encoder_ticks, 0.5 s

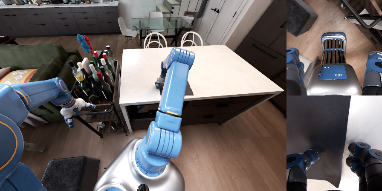R joints 61 38 1 81 -15 45 -92, 286 -642 31, -1 0 -100, 75 66 -1, 46, tips 0 -35 116, 15 34 118, -15 33 117. L joints -52 43 -32 97 4 54 113, 447 -25 195, 0 0 -100, 0 -100 0, 115, tips 0 72 116, 15 -71 117, -15 -71 117. Torso joints 267. Camera 28 -58 684, 39 -47 -79, -77 -64 0
2740,2485,2056,2965,1876,2556,999,46,0,-35,116,15,34,118,-15,33,117,1459,2532,1680,3153,2092,2663,3329,115,0,72,116,15,-71,117,-15,-71,117,267

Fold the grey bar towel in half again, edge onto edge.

2742,2498,2055,2963,1874,2544,999,46,0,-35,115,15,34,118,-15,33,117,1459,2533,1680,3152,2092,2664,3329,115,0,72,116,15,-71,117,-15,-71,117,267
